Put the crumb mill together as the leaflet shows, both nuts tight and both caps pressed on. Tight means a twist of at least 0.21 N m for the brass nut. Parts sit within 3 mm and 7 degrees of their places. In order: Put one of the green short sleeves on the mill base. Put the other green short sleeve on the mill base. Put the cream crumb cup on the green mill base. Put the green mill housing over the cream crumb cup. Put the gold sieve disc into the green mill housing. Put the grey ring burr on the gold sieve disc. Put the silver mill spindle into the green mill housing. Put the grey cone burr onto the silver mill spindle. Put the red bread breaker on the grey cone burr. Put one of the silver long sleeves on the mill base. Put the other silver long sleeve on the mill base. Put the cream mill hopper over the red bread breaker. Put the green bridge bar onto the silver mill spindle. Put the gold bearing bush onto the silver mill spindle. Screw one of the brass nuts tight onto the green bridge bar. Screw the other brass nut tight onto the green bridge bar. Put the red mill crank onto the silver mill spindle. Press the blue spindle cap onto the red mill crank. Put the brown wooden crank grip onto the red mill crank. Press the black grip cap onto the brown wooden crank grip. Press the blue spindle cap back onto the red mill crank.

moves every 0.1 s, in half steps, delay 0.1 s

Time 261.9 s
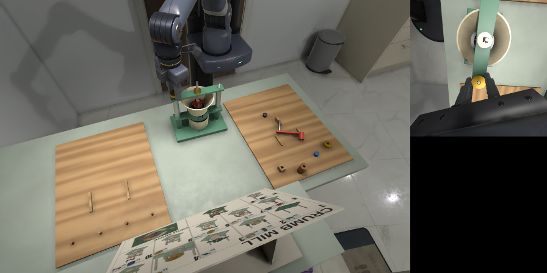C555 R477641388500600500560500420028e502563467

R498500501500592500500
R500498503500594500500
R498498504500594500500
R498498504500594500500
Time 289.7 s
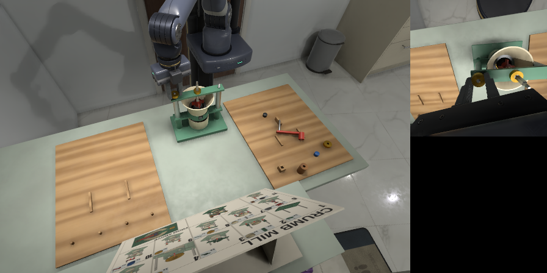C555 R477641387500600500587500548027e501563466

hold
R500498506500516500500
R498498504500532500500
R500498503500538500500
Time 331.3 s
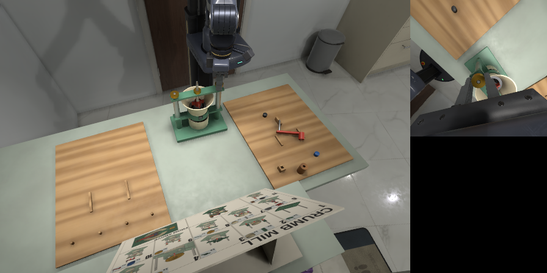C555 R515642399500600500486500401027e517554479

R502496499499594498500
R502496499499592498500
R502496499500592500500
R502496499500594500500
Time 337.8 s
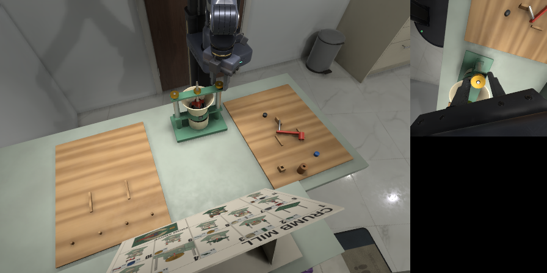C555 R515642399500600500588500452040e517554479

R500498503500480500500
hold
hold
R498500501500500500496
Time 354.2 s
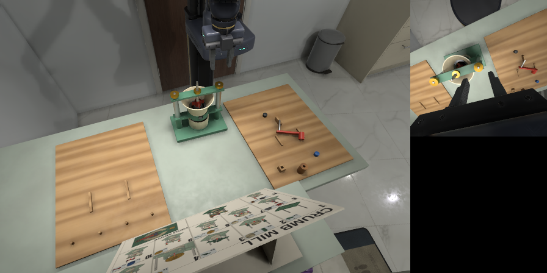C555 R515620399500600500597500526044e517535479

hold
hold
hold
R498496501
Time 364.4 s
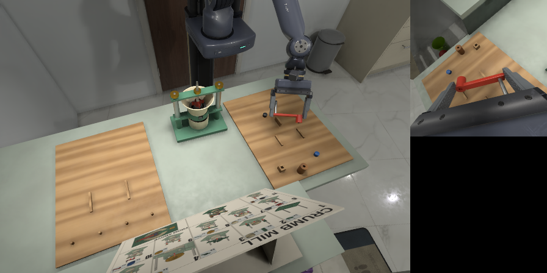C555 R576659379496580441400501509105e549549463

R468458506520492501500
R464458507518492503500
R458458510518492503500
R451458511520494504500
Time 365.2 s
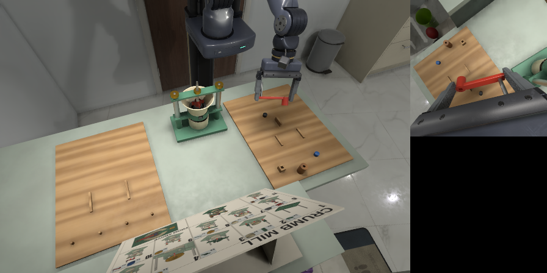C555 R558640383497594467400496497105e535539469

R451454513518494503500
R450456512520494501500
R447462512520494501500
R445466510520494501500
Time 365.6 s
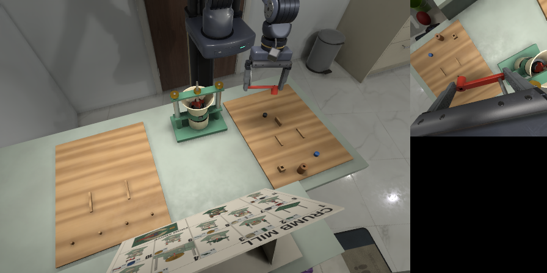C555 R547631385497598480400496492105e530537471

R443472510520494504500
R441478509518494506500
R443482510517494504500
R443482510518494503500
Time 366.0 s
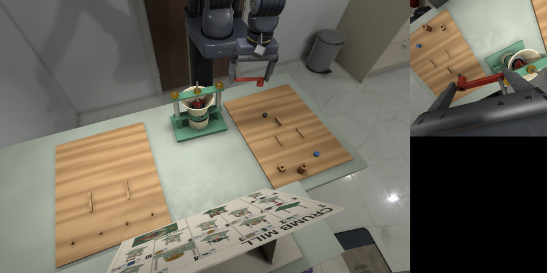C555 R535624387496600495401495486105e525538469

R443480510518494503500
R444480509517494504500
R445482510517494504500
R443484510517494501500
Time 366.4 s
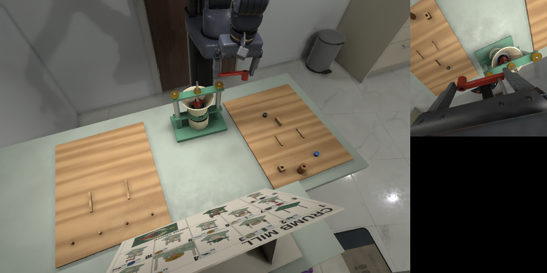C555 R523620389493599508402495481105e521540466

R441484509518494500500
R438488508517494501500
R435498504515496503500
R425506502515496503500
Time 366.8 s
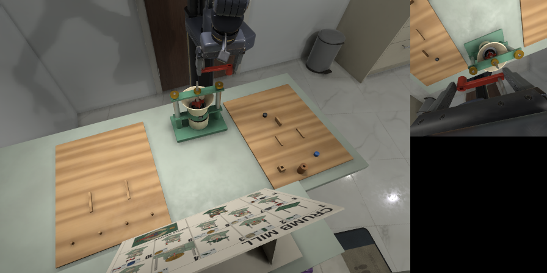C555 R510617390492598521403497475105e516543461

R422512499515494503500
R428514499515494503500
R438516498513496502500
R446516499510496502500
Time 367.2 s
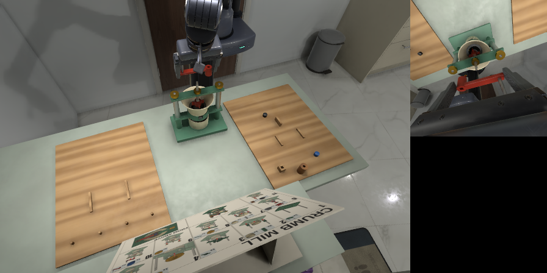C555 R494620390490594532404499471105e510550454

R469516501
R486518502
R497512503
R500504503
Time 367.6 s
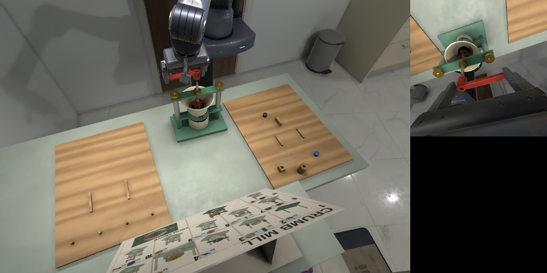C555 R486624389488593536405500470105e506554451

R500500503
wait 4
R501498502
R503500503
hold
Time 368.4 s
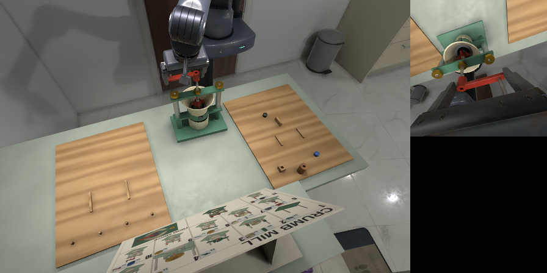C555 R486625390488593536405500470105e506554451

hold
hold
R499496498502504499500
R499496496502506499500
hold
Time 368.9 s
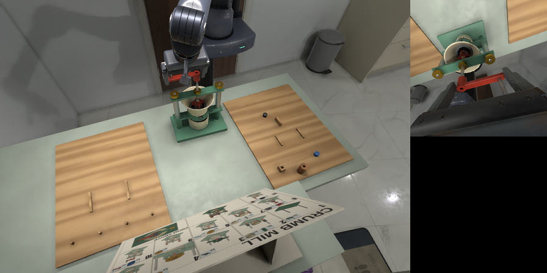C555 R486625389489593536404500471105e506554450

hold
R501502502
R501506502
R500508503
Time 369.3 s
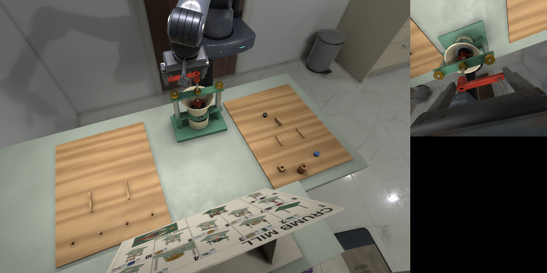C555 R486625389490593537404500472105e506555449

R500508503
R500508500
R500508500
R500508503
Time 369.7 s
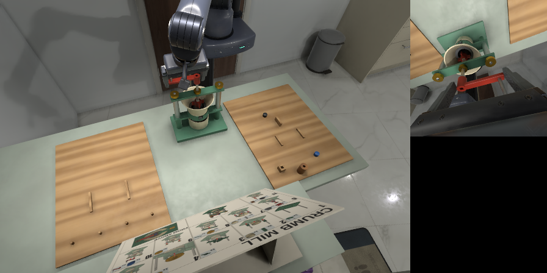C555 R486627389490592537404500472105e506556449

R500508503
R500508503
R500510503
R500508503
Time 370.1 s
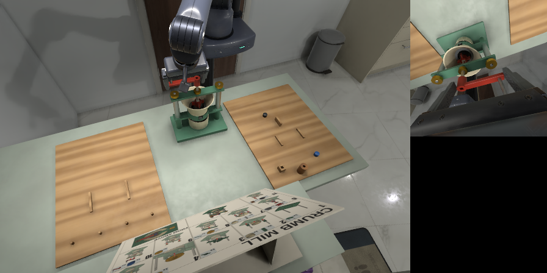C555 R486630389490593537404500472105e506556448

R498506501
R498504501
hold
hold
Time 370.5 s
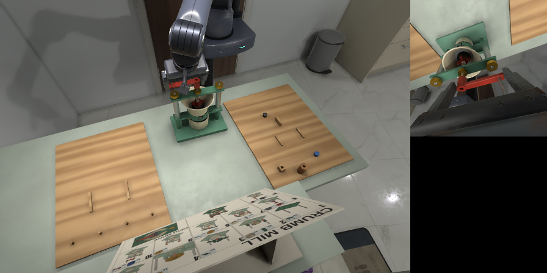C555 R486631389490592537404500472105e506557448

hold
R500500503
R500504503
R500506503
R501506502
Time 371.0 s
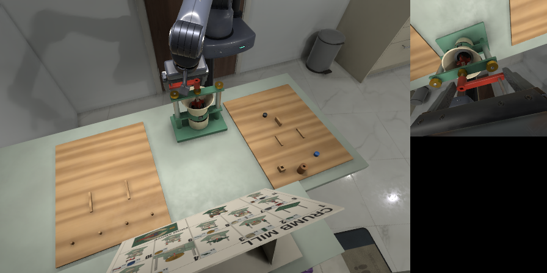C555 R486632389490593537404500472105e506557448

R501506502
R500506503
R500506503
R498504501
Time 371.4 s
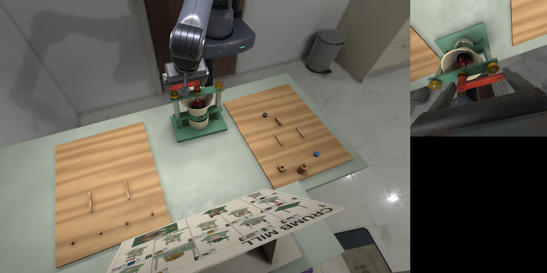C555 R486634389490592537404500472105e506557448

R498504501
R501502502
R501502502
R501502502
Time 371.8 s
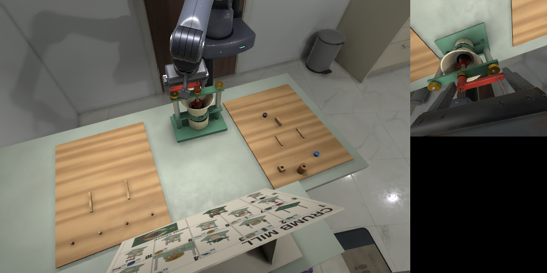C555 R486635389490592537404500472105e505557447

R500502503
hold
hold
R500500503500500500514
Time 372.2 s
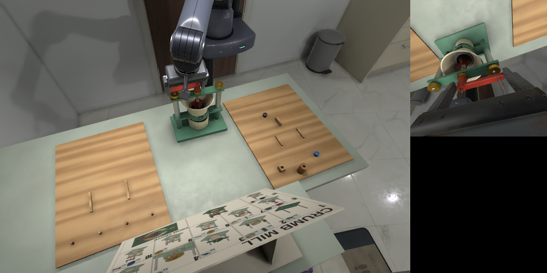C555 R486636389490593537404501472105e505558447

hold
hold
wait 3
R500494500
R500490497
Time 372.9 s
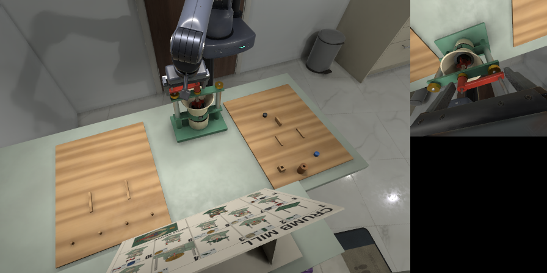C555 R486636389490592537404501472110e505558447

R502480493
R505466490
R508456488497500500500
R513450484494498500500
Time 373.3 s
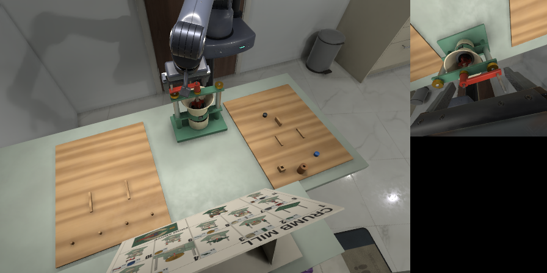C555 R487630386490593536404501472110e506558447

R520448480492498497500
R530448479488496495490
R552466481485496495500
R575490483485496495479
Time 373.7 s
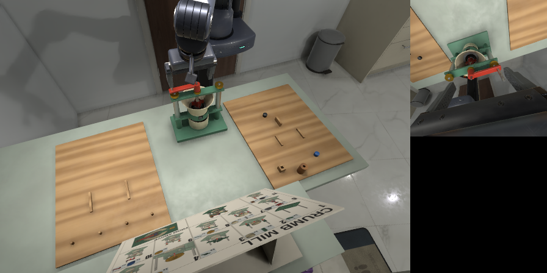C555 R494619381492596527405501470100e509555449

R592508487485494495500
R596516488483494493485
R598518492483494493500
R597520493483494493488
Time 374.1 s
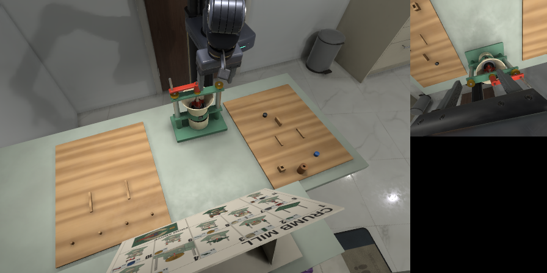C555 R512622378495598517406501466077e515552452

R594522493483494493500
R593528491485494492494
R590538485485494492500
R586546481485496495494
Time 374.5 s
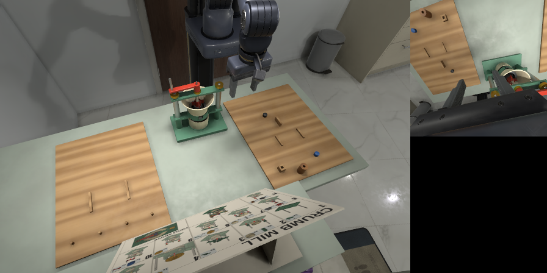C555 R534628376499600506408501461062e524549454

R585550479485494495500
R584550481485494495495
R585550479483496493500
R587550478485496492494
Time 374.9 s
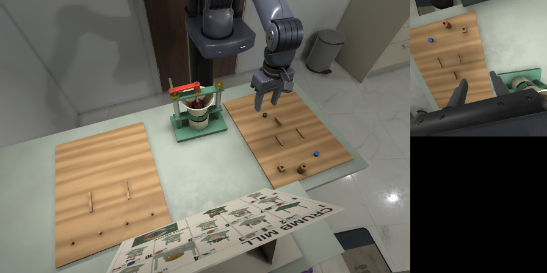C555 R553639371503600494409500458051e532552453

R585550479486496493500
R586550481486496493495
R582546482486496493500
R576544481488496492500
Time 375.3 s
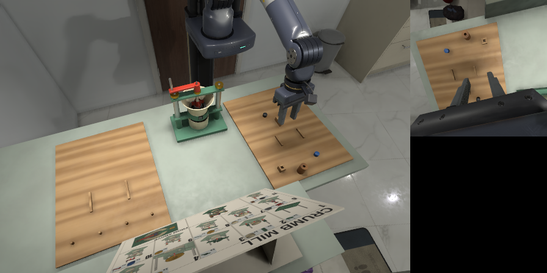C555 R572651366508598484411500455040e540559449

R569546482489498494500
R561548485492498497500
R559550486
R559550486496498498497
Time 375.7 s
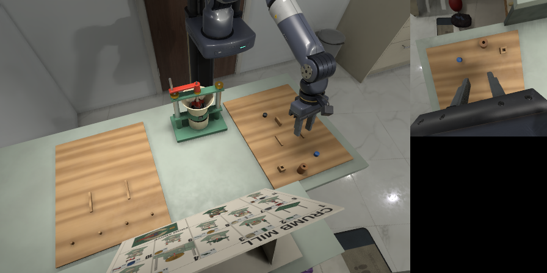C555 R588661362512597478412500453040e548567446

R555550487495498497500
R553548488495498497500
R549544487
R545540488496500498500
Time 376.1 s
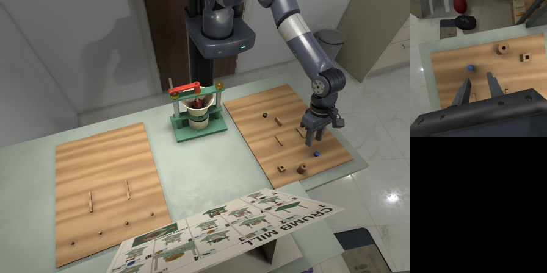C555 R600673359513596476412500452037e556580442

R529528494
R514512498
hold
hold
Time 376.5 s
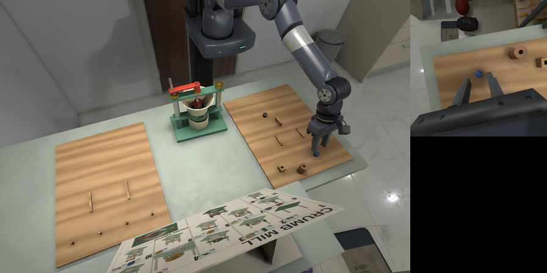C555 R606678358514596474412500452037e560589441

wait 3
R497498500
hold
R496498501
hold
hold
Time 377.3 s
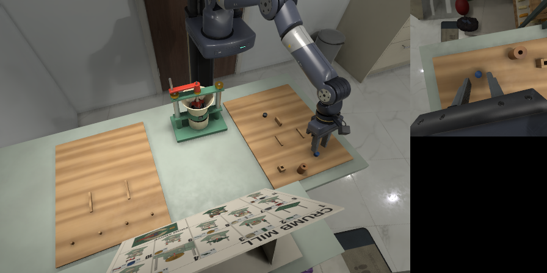C555 R606678357514596474412500452037e560589441

R498500501499500498503
R498504501499498498497
R500510500
R502516499500500500495
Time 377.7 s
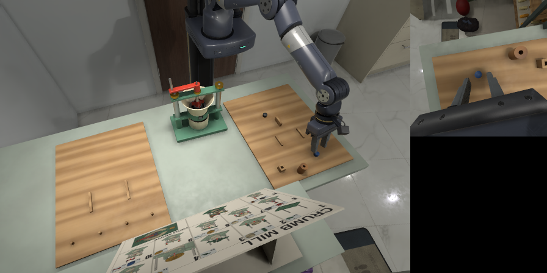C555 R606679357514595474412500452034e560589441

R503522497
R503522497
R502522499
R500518497
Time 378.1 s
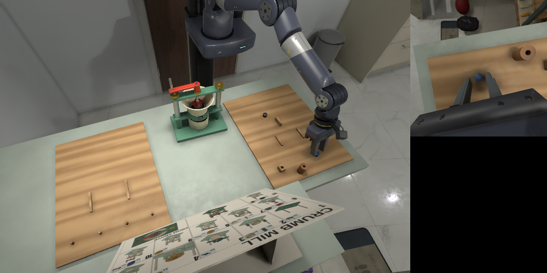C555 R607685357514596474412500452032e561594440

R500512497
R499506498500500500503
hold
R498498501500500500495
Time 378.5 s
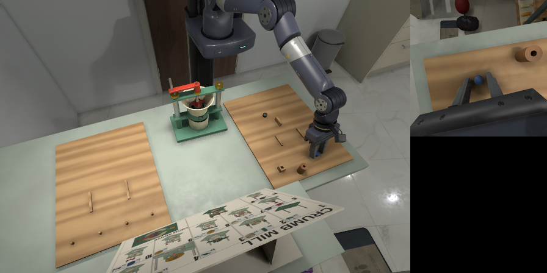C555 R607687356514596474412500452035e561596439

hold
hold
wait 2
R498498501499500498470
hold
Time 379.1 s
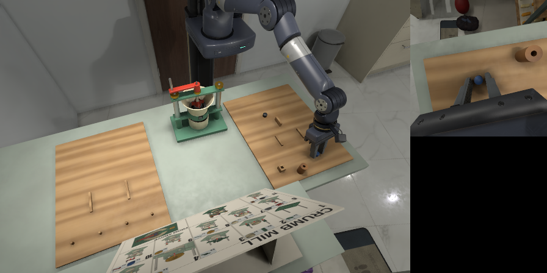C555 R607687356514596474412500452030e561597439

hold
hold
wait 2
R498494501
R497488500
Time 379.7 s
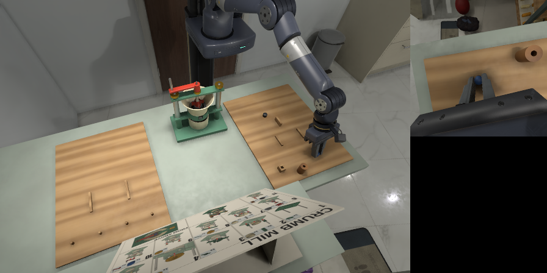C555 R607687356514595474412500452017e561596439

R497474500
R493458501500502500500
R478448506500504500500
R459442511500504500500
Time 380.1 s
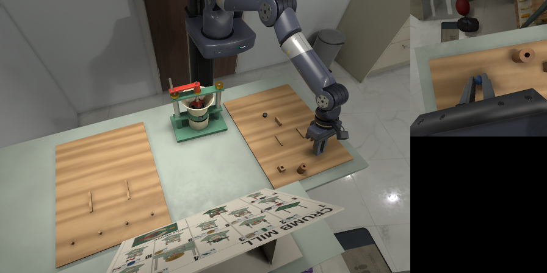C555 R606681356514595474412500452017e560593440

R445436519500506500500
R434434525500508500500
R429434527500508500500
R426436527500510500500
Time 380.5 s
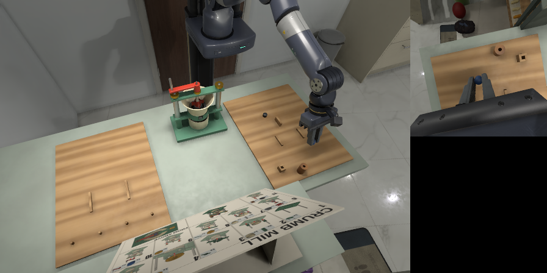C555 R596668359513595472410500456017e554575444

R424436526501510502500
R427436526501510502500
R430438526502510499500
R430438529500510500500
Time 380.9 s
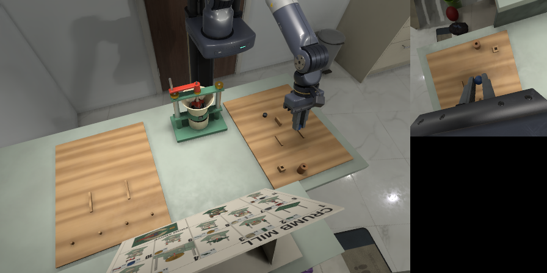C555 R580654365511595472407500463017e545558451

R426444530501512502500
R421450528501516502500
R417456529500518500500
R413456533500520500500
